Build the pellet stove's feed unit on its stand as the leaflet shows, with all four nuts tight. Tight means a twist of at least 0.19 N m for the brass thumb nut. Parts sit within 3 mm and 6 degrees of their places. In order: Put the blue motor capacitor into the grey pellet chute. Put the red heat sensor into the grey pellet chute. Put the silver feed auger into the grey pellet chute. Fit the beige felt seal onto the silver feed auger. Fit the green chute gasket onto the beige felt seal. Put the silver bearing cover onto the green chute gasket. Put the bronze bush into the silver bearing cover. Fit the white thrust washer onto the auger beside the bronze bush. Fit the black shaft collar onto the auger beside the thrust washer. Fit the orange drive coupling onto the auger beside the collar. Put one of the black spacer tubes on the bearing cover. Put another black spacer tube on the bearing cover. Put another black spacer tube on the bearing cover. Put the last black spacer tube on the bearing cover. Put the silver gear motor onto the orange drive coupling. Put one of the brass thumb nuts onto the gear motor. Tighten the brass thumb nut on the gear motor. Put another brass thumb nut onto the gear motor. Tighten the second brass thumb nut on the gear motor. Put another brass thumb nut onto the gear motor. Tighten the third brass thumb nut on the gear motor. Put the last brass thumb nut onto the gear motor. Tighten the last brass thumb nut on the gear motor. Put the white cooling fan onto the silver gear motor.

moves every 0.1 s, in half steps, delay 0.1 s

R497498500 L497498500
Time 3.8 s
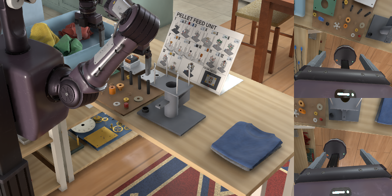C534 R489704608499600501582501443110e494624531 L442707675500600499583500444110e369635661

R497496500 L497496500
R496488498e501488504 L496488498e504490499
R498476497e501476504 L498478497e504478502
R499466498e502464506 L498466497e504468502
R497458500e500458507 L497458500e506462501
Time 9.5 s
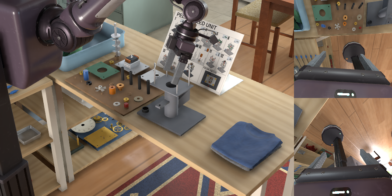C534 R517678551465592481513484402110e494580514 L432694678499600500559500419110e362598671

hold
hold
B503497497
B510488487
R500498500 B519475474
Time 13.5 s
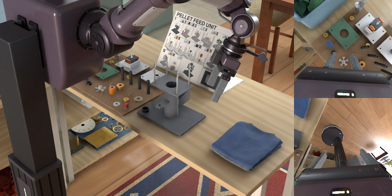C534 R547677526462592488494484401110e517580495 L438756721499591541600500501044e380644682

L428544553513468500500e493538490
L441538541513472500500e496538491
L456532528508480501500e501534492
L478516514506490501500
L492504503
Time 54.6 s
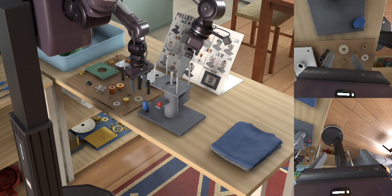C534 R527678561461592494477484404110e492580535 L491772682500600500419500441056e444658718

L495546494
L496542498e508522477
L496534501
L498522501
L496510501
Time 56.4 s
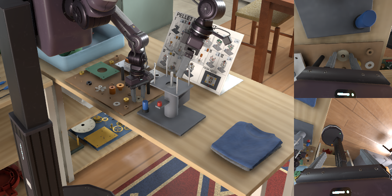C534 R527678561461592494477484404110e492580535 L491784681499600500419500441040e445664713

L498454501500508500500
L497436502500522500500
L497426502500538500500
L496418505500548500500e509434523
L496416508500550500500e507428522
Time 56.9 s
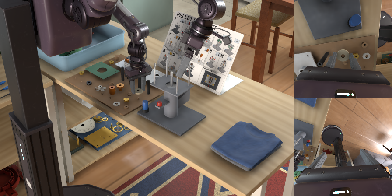C534 R527678561460592494477484404110e492580535 L491769681500600501409500459040e445651720

L496418515500550500500
L498418521500550500500
L496420528501550502500
L497422532500550500500
L495426541500550500500
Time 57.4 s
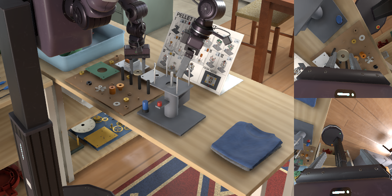C534 R527678561461592494477484404110e492580535 L491746687500600501400500507040e442633726

L496430545498548501500e477438517
L496442542498542501500e483446507
L499456536500534500500e485462506
L497476520500520500500
hold
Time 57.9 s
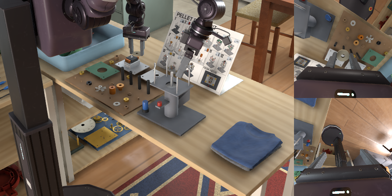C534 R527678561460592494477484404110e492580535 L490731697501600500410500544040e436621730

hold
hold
hold
B502494503
B505485508
B509474514
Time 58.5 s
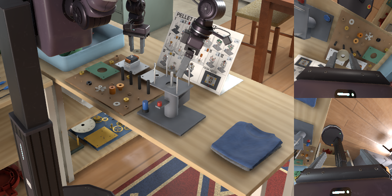C534 R528677561461592494478484404110e495580534 L491731697501600500410501544040e437621728

L505500496 B513465518
B515457521
B517451524
B518449526
B519449527
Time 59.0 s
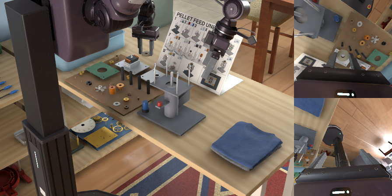C534 R552678557461592491486484402110e522580528 L504731689500600500407500537040e448621716

B518451526
B516455524
B514461520
B511470515
B507480510
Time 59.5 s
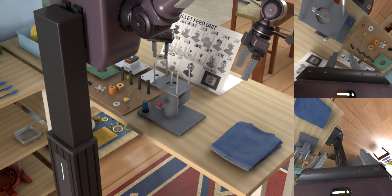C534 R578678555462592488494484401110e549580523 L519731683500600500404500529040e459621705

B503490505
hold
hold
hold
hold
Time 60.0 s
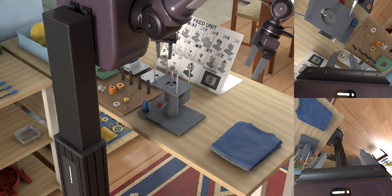C534 R581677555463592487496484401110e552580523 L520731682501600500404501527040e461621704

hold
hold
hold
hold
hold
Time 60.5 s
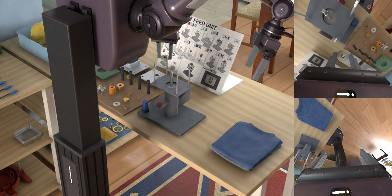C534 R582678555462592487496484401110e552580523 L521731682500600500404500528040e461621704

L494480495500504500500
L494460485500510500500
L494438475500516500500
L495424466500520500500
L502422452500522500500
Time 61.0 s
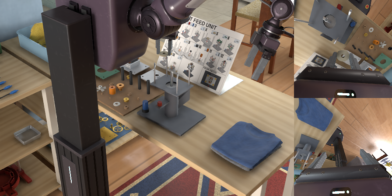C534 R582678555462592487496484401110e552580523 L520721678501600500407501536040e459614703

L508432437500522500500
L517458425500522500500e542472469
L521486420501520502500
L520516423500520500500
L516540434500520500500
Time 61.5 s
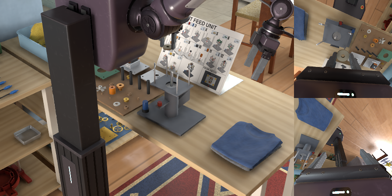C534 R582678555462592487496484401110e552580523 L524709659500600501416500554040e470608696

L510554453499518498500
L502556469499516498500
L497550482499512498500
L494540492500510500500
L495530496500508500500
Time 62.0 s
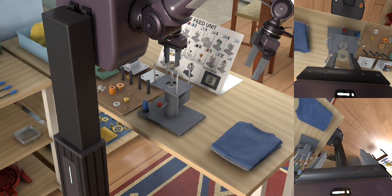C534 R582678555462592487496484401110e552580523 L526723649500600500425500566040e478617692

L494522499
L494512499500502497500
hold
hold
hold
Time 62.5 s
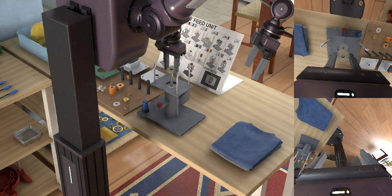C534 R582678555462592487496484401110e552580523 L526728648501600501427501569040e479619692

L498500501
L501504504500498503500
L498510504
L497510502
L497508500
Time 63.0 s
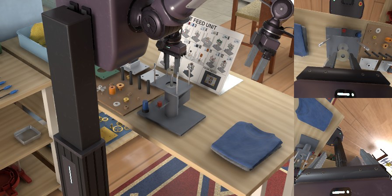C534 R582678555462592487496484401110e552580523 L526729649500600500427500568040e479620691

L497506500
L497504500
L499502498
L499504498
L498504501
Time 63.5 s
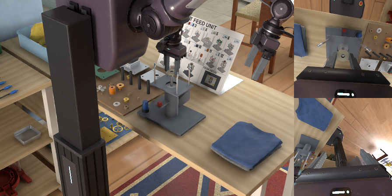C534 R582678555462592487496484401110e552580523 L526731649500600500427500568040e480621691

L498504504
L495502504
L493502500
L492504496
L494504495
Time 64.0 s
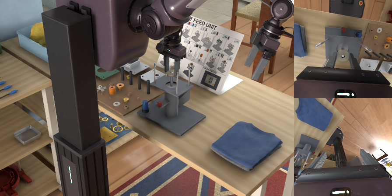C534 R582678555462592487496484401110e552580523 L526732649500600500427500568040e480622691

L499504496
L502504499
L498504501
L497502502
hold
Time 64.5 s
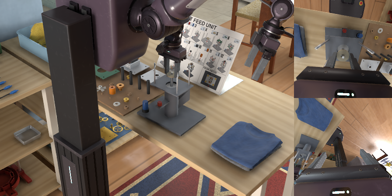C534 R582678555462592487496484401110e552580523 L526733649500600500427500568040e481622691

hold
hold
L498516501
L498534501
L497540500
L497536500
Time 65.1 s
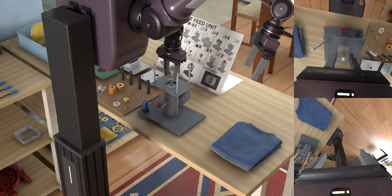C534 R582678555462592487496484401110e552580523 L526738649500600500427500568040e482627690

L497528500
L497518500
L494512499
L496508501
L497506500
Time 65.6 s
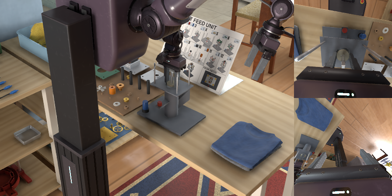C534 R582678555462592487496484401110e552580523 L526745649500600500427500568040e483630690

L497504500
hold
hold
L498500501500500500515
L498500501500500500510
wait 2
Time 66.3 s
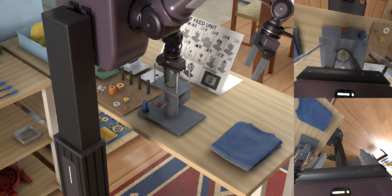C534 R582678555462592487496484401110e552580523 L526745649500600500427500568040e483631690

hold
hold
L497500500
hold
hold
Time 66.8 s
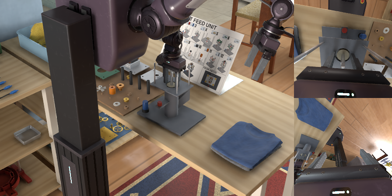C534 R582678555462592487496484401110e552580523 L526745649500600500427500568050e483631690

L497472500
L497442500
L496416501500496500500
L492400503500492500500e477440512
L485400521500484500500e463438520
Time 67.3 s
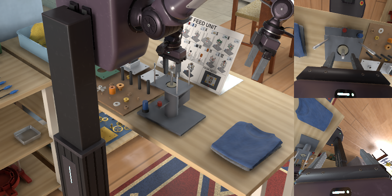C534 R582678555462592487496484401110e552580523 L526729650500600500425500566050e478620692

L474414542500476500493e449448528
L460436564500470500500e431464538
L449458582500470500500e421476541
L442480593498470501500
L441496596498468501500
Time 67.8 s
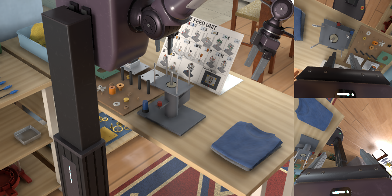C534 R582678555462592487496484401110e552580523 L516713668501600500410501544043e458611703

L439510592501468502500
L438518591501470502500
L435526588500470500500e426516517
L437532586502468499500e428516513
L437538584502468499500e433524510
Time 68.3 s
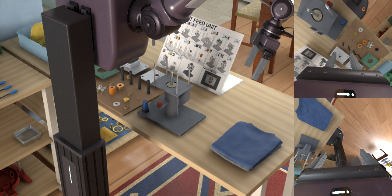C534 R582678555462592487496484401110e552580523 L499719693500600500401500515043e435615710

L435544580500470500500e434544509
L433548577501470502500e438550506
L433552574501470502500e437550502
L432554570500470500500e443546497
L432556566500468500500e446546495
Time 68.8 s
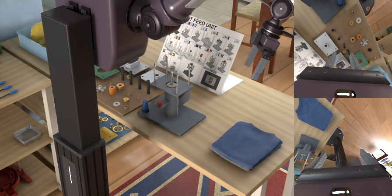C534 R581678555462592487496484401110e552580523 L481733714500600500401500486043e417627710

L431558561502468499500
L429564555502470499500
L428566551502470499500
L424566546501468502500
L423566540501468502500
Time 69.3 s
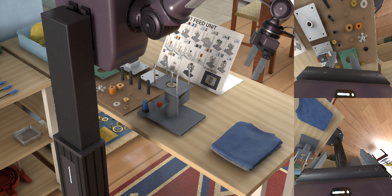C534 R581678555462592487496484401110e552580523 L462751729499600500410499457043e407636708

L421568534502470499500
L419564528502470499500
L422558525502472499500
L434544522502476499500
L449530515500482500500
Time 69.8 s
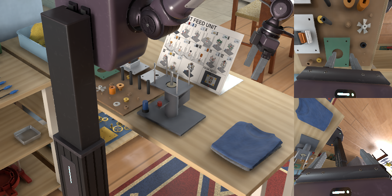C534 R581677555462592487496484401110e552580523 L441768738499600501424500434043e402642706

L473514507
hold
hold
hold
L499498498
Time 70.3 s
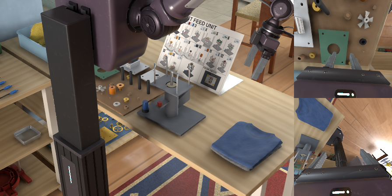C534 R581678555462592487496484401110e552580523 L438770739499600500427500432043e401643705

hold
hold
L500500497
hold
L500498497
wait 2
L497516500500498500500
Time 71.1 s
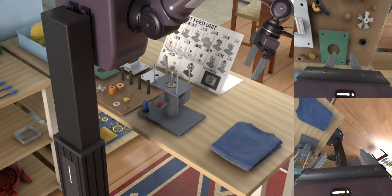C534 R581678555462592487496484401110e552580523 L438770739499600500427500432043e402643705

L494532499
L496540498
L499538498
L500530500
L500520500
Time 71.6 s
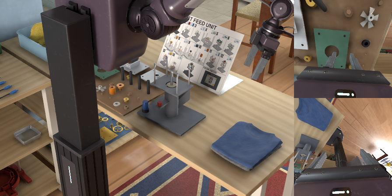C534 R581678555462592487496484401110e552580523 L437779739499600500427499431043e407648706

L499510498
hold
hold
L499498498502500499477
hold
